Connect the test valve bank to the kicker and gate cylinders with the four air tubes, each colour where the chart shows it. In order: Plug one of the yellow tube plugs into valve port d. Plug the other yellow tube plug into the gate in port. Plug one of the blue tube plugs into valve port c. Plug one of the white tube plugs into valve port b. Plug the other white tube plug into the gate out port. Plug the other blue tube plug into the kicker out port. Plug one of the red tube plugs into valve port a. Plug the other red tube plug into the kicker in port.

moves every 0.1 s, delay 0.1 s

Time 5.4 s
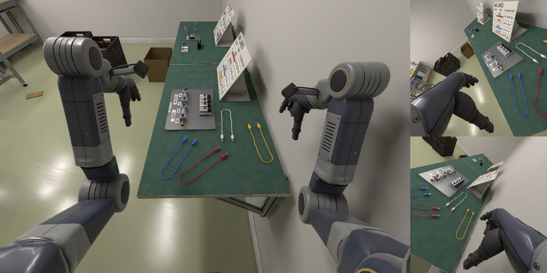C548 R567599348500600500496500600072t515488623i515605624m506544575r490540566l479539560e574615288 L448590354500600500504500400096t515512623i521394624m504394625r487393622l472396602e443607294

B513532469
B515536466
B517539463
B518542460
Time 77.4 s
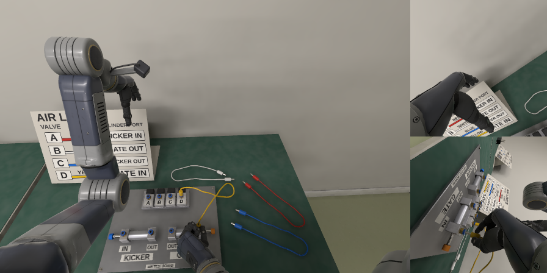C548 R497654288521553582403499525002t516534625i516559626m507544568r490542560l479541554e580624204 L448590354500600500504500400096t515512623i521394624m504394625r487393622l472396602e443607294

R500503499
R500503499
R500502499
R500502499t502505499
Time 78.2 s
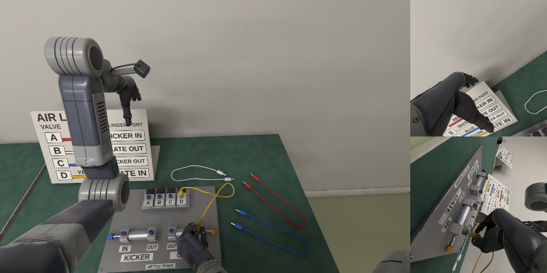C548 R497656288520553582403499525002t516535625i516559626m507544568r490542560l479541554e580624204 L448590354500600500504500400096t515512623i521394624m504394625r487393622l472396602e443607294

hold
hold
hold
hold
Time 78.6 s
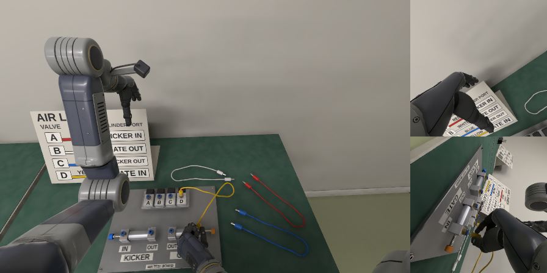C548 R497656288521553582403499525001t517535625i516559626m507544568r490542560l479541554e580624203 L448591354500600500504500400096t515512623i521394624m504394625r487393622l472396602e443607294

hold
R500500499t500506498i500494498r500500501
Rt500511496i501489496m500500499r499500500
Rt501515494i502485494m500501498r500500498l500500499
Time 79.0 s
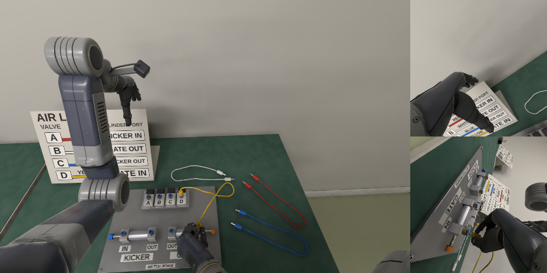C548 R497656288521553582403499525001t517535624i516558625m507544568r490542560l479541554e580624203 L448590354500600500504500400096t515512623i521394624m504394625r487393622l472396602e443607294

Rm500500497l500501498
Rt501515495m500500497r500501497
Rm500500497l500501498
Rr500501498
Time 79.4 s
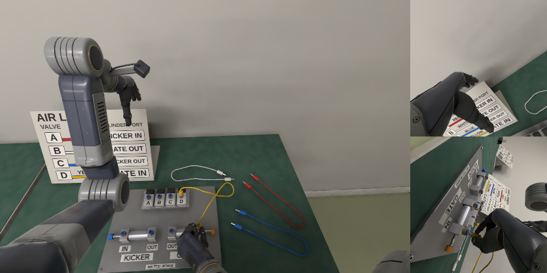C548 R497656288521553582403499525000t517536624i516557625m507544564r490542557l478542552e580624204 L448590354500600500504500400096t515512623i521394624m504394625r487393622l472396602e443607294

R500501499
R501502499
R501503499
R500504499t502517494i503484494m500501499
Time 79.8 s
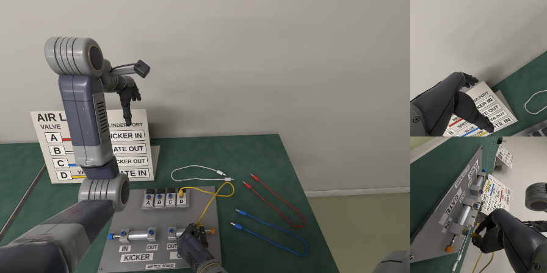C548 R497656288520553582403499525000t516536624i516557625m507544563r490543556l478542551e580624204 L448590354500600500504500400096t515512623i521394624m504394625r487393622l472396602e443607294

R500505499t503520492i504481492
R501506499t503523490i504478490
R501505499t504525489i503474488
R502506500t505524490i501478489
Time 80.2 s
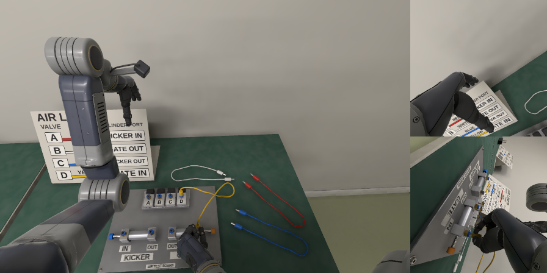C548 R496657287520553582403499525000t514537624i518556625m507545563r490543556l478542551e580624204 L448590354500600500504500400096t515512623i521394624m504394625r487393622l472396602e443607295

R502506501t506518493i501483493m500499501
R502506500t507513495i502490496m500499503r500500501l501499501
R502507501t507508498i501495499m500499504r500499503l501499502
R502508501t505506498i500496499m499499504r500499504l501498503
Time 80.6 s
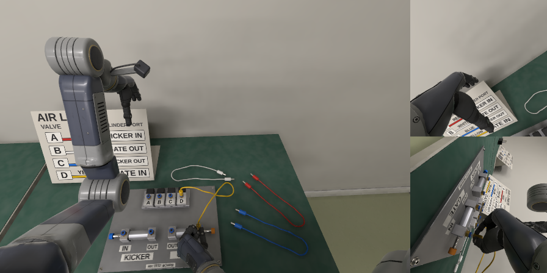C548 R496659287520553583403499524000t516538623i517555624m507544565r490542558l479541552e580624204 L448591355500600500504500400096t515512623i521394624m504394625r487393622l472396602e443607295

R502507502t503504499m499499504r500499504l500499503
R502506502
R502505502t501503500m500500502l500500502
R501504502t499502500i500496499
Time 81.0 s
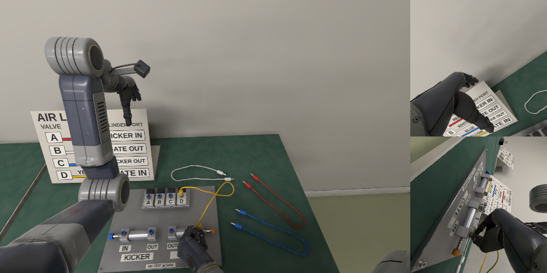C548 R496661287520553582403499524000t518540623i516554624m506543569r490541561l479540555e580624204 L448590355500600500504500400096t515512623i521394624m504394625r487393622l472396602e443607295

R502505502t498504499i501495498
R502506502t499503499i501496499
R502507503
R502507503
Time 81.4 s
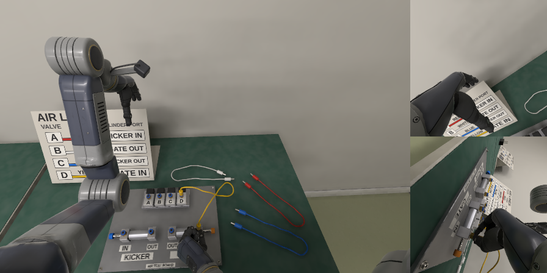C548 R496662287520553582403499524000t514540623i517554625m506543570r490541562l479540556e580624204 L448590355500600500504500400096t515512623i521394624m504394625r487393622l472396602e443607295

R502506504
R502507504
R502507504
R502507505
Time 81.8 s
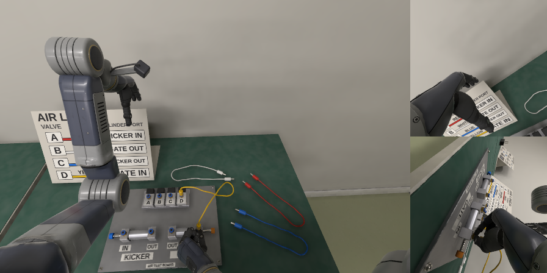C548 R496663287520553583403499524000t514540623i517553624m506543570r490541562l479540556e580624205 L448590355500600500504500400096t515512623i521394624m504394625r487393622l472396602e443607295

hold
hold
R501501502t501502500i500499500
R500497499t500499500i500499500
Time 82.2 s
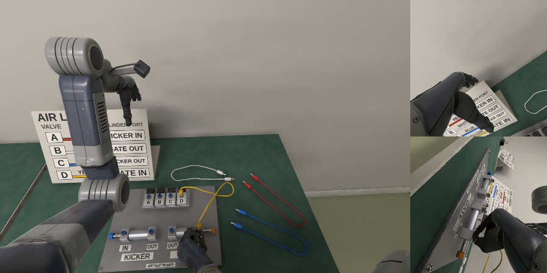C548 R496663287520553583403499525000t514540623i517553624m506543570r490541562l479540556e580624205 L448590355500600500504500400096t515512623i521394624m504394625r487393622l472396602e443607295

R500492499t500498500i500501500
R500489499t500497500i500503500
R500485498498500500500t499496500i499505500
R500483498495500501500t499496500
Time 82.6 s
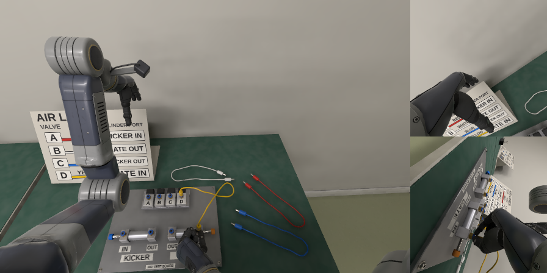C548 R496659286521554582403500525000t515536623i517555624m506544570r490541562l479540556e580624203 L448590354500600500504500400096t515512623i521394624m504394625r487393622l472396602e443607294

R502480503495500501500t500497500i499505500m500500501r500500501l500500501
R504478507495500501500t500497501i499505501m500500502r500500502l500500502
R504485506496501501500t501497501i500505501m500500502r500499503l500499502
R501494503497500501500i500504501m500500502r500499503l500500501
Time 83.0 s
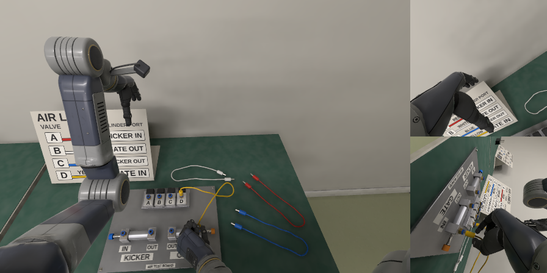C548 R497651288520560577403500525005t514532624i516561625m506544572r490541564l478540558e579625204 L448590354500600500504500400096t515512623i521394624m504394625r487393622l472396602e443607294

R500499501m500500502l500499501
Rt500499500i499501500m500500502
hold
hold
hold
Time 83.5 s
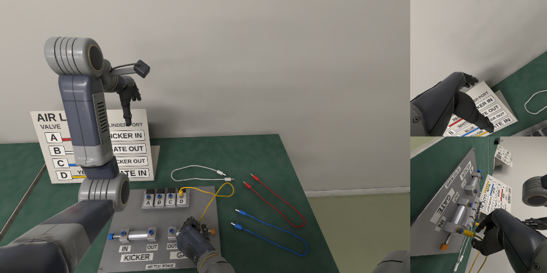C548 R497651288520561576403500525007t515531624i515563625m506544574r490540566l479539559e579625205 L448590354500600500504500400096t515512623i521394624m504394625r487393622l472396602e443607294

Rl501500501
hold
R500501499
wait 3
Rt500504500i500496500
R501500500
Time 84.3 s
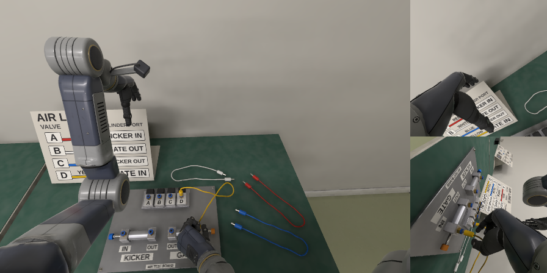C548 R497651288520561576403500525007t515531624i515563625m506544574r490540566l479539560e579625205 L448590354500600500504500400096t515512623i521394624m504394625r487393622l472396602e443607294

Rt500504500i500495500
Rt500504500i500496500
hold
Rt501505499i501494498l500500499
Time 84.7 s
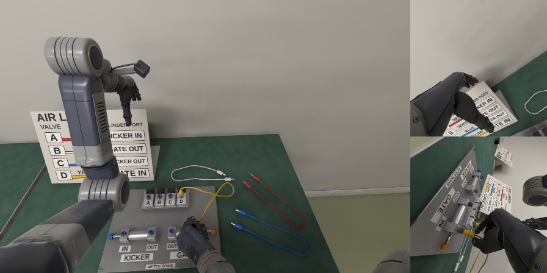C548 R497651288519561576403500525000t515536624i516557626m506544574r490540566l479539560e579625205 L448590354500600500504500400096t515512623i521394624m504394625r487393622l472396602e443607294

Rt500501500i500499500l500501500
Rt500504499i501495499l500500499
R500500499t501508497i502491497m500500497r500500497l500500498
R500501499t501510497i502489496
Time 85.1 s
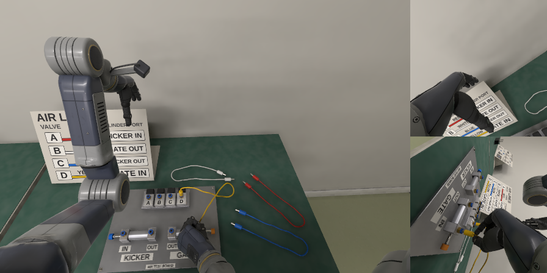C548 R497651288519561576403500525000t515538624i516554625m506544574r490540566l479539559e579625205 L448590354500600500504500400096t515512623i521394624m504394625r487393622l472396602e443607294

R500502499t500508497i501491497m500500497r500500497l501500497
R501503499t500507498i501493498m500500497r500500497
R501504499t500506498i501494498m500500497l501500497
R501506499m500500497r500500497
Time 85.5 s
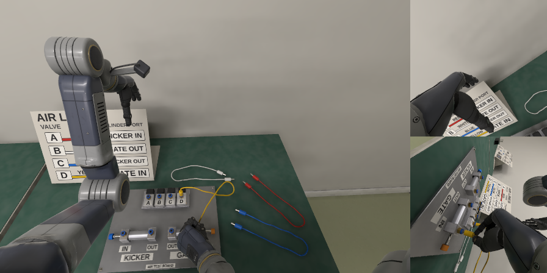C548 R497652289519561577403499525000t515538624i516554625m506544570r491540561l480539556e579625205 L448590354500600500504500400096t515512623i521394624m504394625r487393622l472396602e443607294

R501506499t500505499i500496499m500500497l500501498
R501507499t500502500i500499500r499501499
R501507499i500498499m500500501r499501501l499501501
R502508499m500500502
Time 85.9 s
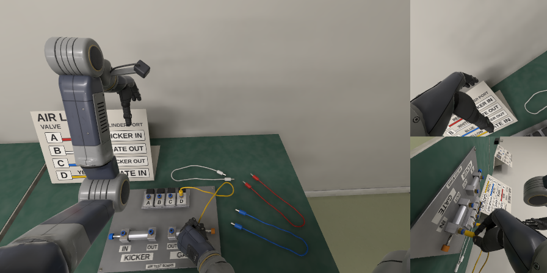C548 R497653289519561577403499525000t513539624i516555626m506544566r490540559l479540554e579625205 L448591354500600500504500400096t515512623i521394624m504394625r487393622l472396602e443607295

R502509499m500500503r500500502l500500502
R502509499t502501500i500498500m500500503r500500502l501499502
R502510499i501497500r500500502
R502509499
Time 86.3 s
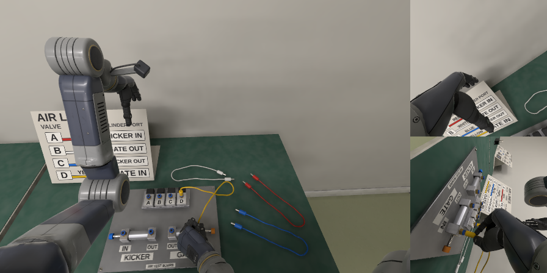C548 R497654289519561577403499525000t512538624i516556626m506544570r490541562l479540556e579625204 L448591354500600500504500400096t515512623i521394624m504394625r487393622l472396602e443607295

R502509499r500500501
R503510499l500500501
R503511499m500500501r500500501
R503512499
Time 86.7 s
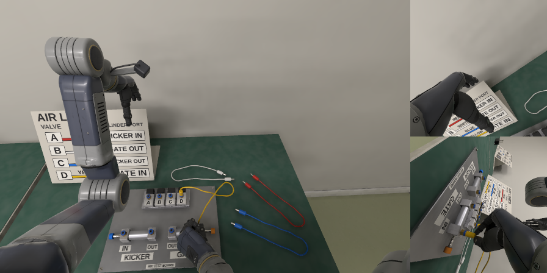C548 R497655289518560577403498524000t511538624i516556626m506544571r490540563l479539557e579625204 L448591355500600500504500400096t515512623i521394624m504394625r487393622l472396602e443607295

R502499500499501499500t504501500m500500501r500500501l500500501
Ri500495499m500500501
R501498501500500500500
hold
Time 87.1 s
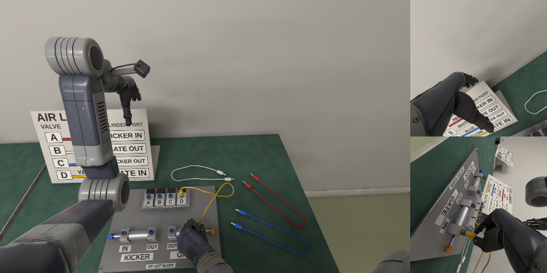C548 R497654288519561577403499525000t513537624i516557627m506544572r490540564l478539558e579625204 L448591354500600500504500400096t515512623i521394624m504394625r487393622l472396602e443607294

hold
hold
hold
Rr500500501
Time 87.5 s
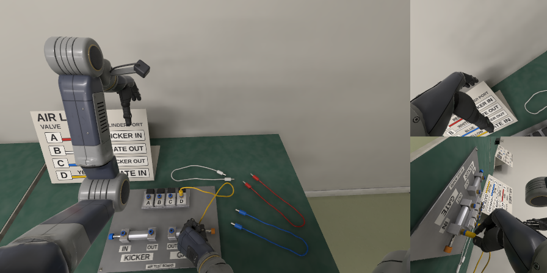C548 R497654288519561577403499525000t513537624i516557627m506544572r490540564l478539558e579625204 L448590354500600500504500400096t515512623i521394624m504394625r487393622l472396602e443607294

Ri500496499m500500501
R502502500t502499500i500500499l500500501
R502504500t502495500i499506499m500500502r500500501
R501506499499501499500t502494500i499507499
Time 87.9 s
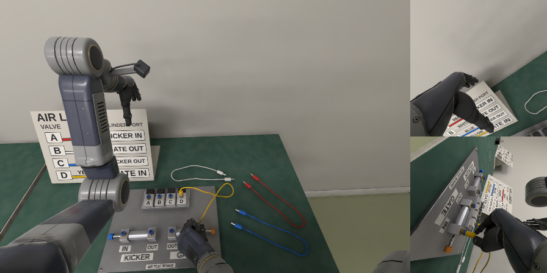C548 R497655288519561577403499525000t513536624i516558627m506544573r490540565l478539559e579625204 L448590354500600500504500400096t515512623i521394624m504394625r487393622l472396602e443607294

R501506499t503495500i500505499
R500504499500500500500t501497500i500502499
R500503498t500499500
hold
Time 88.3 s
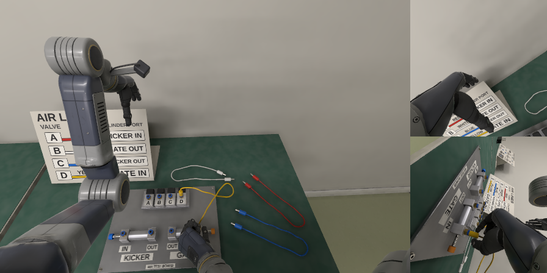C548 R497657288520562576403500526008t515530624i515563625m506544575r490540566l478539559e579625204 L448590354500600500504500400096t515512623i521394624m504394625r487393622l472396602e443607294

Ri500500501
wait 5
R500499499
hold
hold
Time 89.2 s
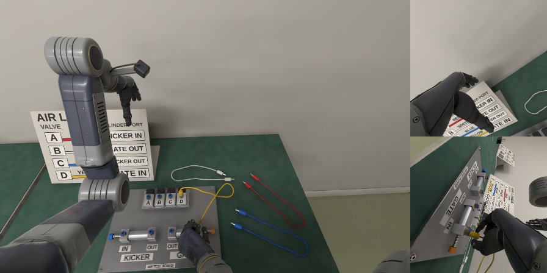C548 R497657288520562576403500525008t515530624i516563626m506544574r490540566l478539559e579625204 L448590354500600500504500400096t515512623i521394624m504394625r487393622l472396602e443607294

hold
Rt500505500i500493500
hold
Rt500505500i501492499
Rt500501500i501495499
Rt501506498i502491497m500500499
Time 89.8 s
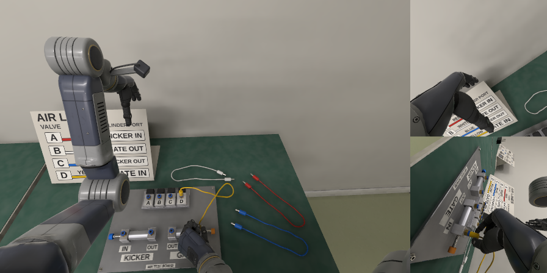C548 R497657288520562576403500525003t515533625i516559627m506544574r490540566l478539559e579625204 L448590354500600500504500400096t515512623i521394624m504394625r487393622l472396602e443607294

Rt501512496i502486495m500500497r500500497l501500498
Rt502515495i503483494
Rt501515495m500500497r500500497l501501497
Rt501514495m500500497r500500497
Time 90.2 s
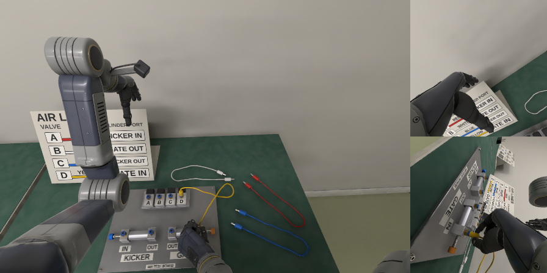C548 R497657288520561576403500525001t515534624i516558626m506544572r490540563l479539557e579625204 L448590354500600500504500400096t515512623i521394624m504394625r487393622l472396602e443607294

Rm500500497l501500498
Rm500500497r500500497l500500498
hold
Rm500500497r500501497l500500498
hold
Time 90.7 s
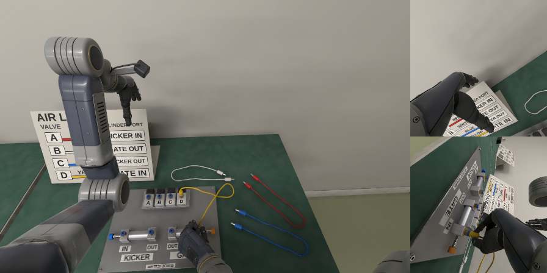C548 R497657288520561576403500525001t515535624i517558626m506544568r490540559l479540554e579625204 L448590354500600500504500400096t515512623i521394624m504394625r487393622l472396602e443607294

Rm500500497r500501498l500501498
R501499499
R501498499m500501498r499501498
hold
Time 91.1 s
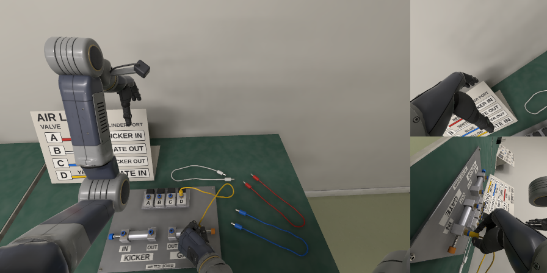C548 R497657288520562576403500525001t516535624i517558626m507544564r490542557l478541552e579625204 L448590354500600500504500400096t515512623i521394624m504394625r487393622l472396602e443607294

R500497499t501513496m500501499r500501499l500501499
hold
R501497499
hold
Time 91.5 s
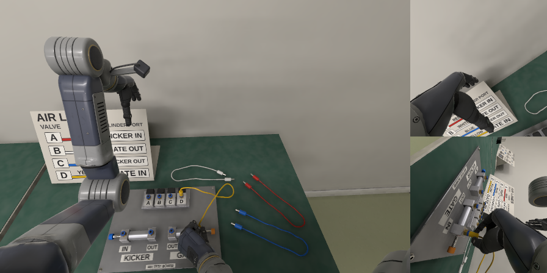C548 R497656288520562576403500525002t517534624i517558626m507545563r490542556l478542551e579625204 L448590354500600500504500400096t515512623i521394624m504394625r487393622l472396602e443607294

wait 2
R500499498t500510497i501487496
R500501498t500504499i500496499
R500500498t500499500i500501500
R500499496t500498500i500502500
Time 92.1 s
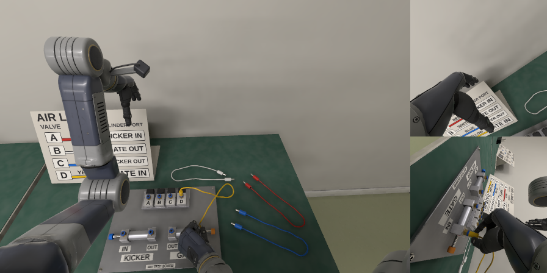C548 R497657288520561576403500525003t517534625i517559627m507545563r490542556l478542551e579625204 L448590354500600500504500400096t515512623i521394624m504394625r487393622l472396602e443607294

R498496490t500497500i500503500
R497493484t500496500i500504500
R497491484500501501500t499493500i499508499m500498503r500500503l501498502
R497489488499502502500t499496500m500499503r500499504l500499503
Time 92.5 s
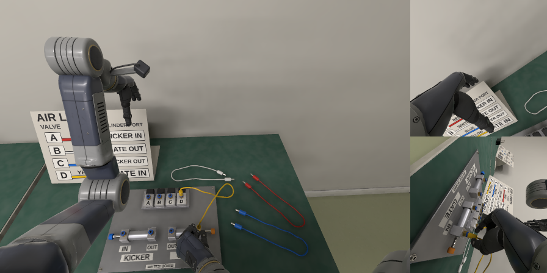C548 R496654284520562576403500526009t517530625i517563627m507545563r490542556l478542551e580624203 L448590354500600500504500400096t515512623i521394624m504394625r487393622l472396602e443607294

R498487492498504505500i499504499m500498508r500500505l500498506
R498486494496507508500i499501500m500499507r500499504l500500504
R499485496496508509500t499500500m500500506r500500504l500500502
R500485498496507508500m500500502l500500502
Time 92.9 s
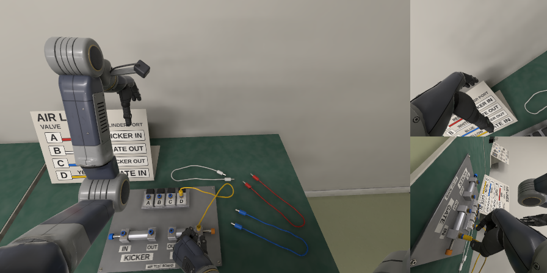C548 R495649281520567572406492533014t516527625i516568626m507543571r490541562l478540557e579623202 L448591354500600500504500400096t515512623i521394624m504394625r487393622l472396602e443607294

R500491498497505505500m500501502
Rr500500502
Rl501500501
Rr500499502l501499501
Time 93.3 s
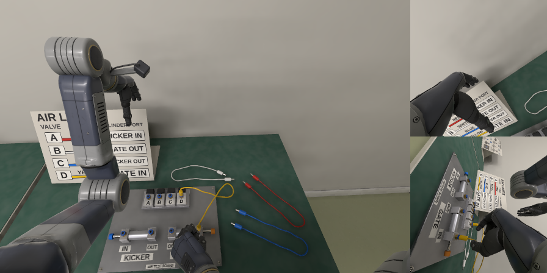C548 R495646280520570568409488539014t515527625i515568626m507544574r490542565l478540558e578624201 L448590354500600500504500400096t515512623i521394624m504394625r487393622l472396602e443607294

hold
R502499498499502502500
R504499498498504505500
R507499497497507508500
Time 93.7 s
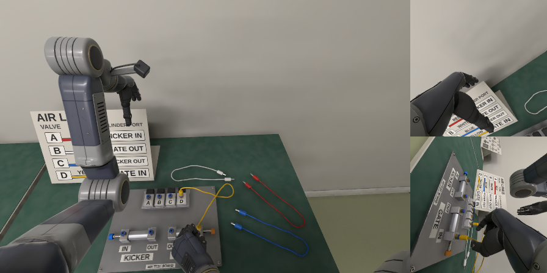C548 R496646280520572567410485542014t515527625i515568626m507544574r490541566l479539559e578623200 L448590354500600500504500400096t515512623i521394624m504394625r487393622l472396602e443607294

R509499496495509511500
R511499497494511512500
R511499498495511511500
R511499498495510511500
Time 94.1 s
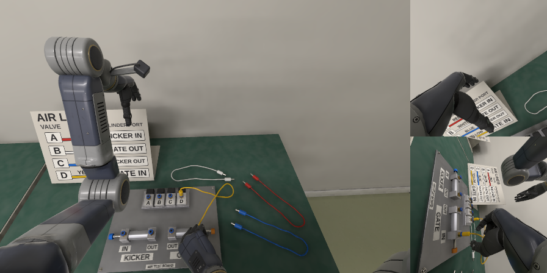C548 R500646279516580558421475556014t515527625i515568626m507544574r490541566l479539559e580619195 L448590354500600500504500400096t515512623i521394624m504394625r487393622l472396602e443607294

R511499498495510511500
R511499499495511511500
R511499500494511512500
R511499500494510512500
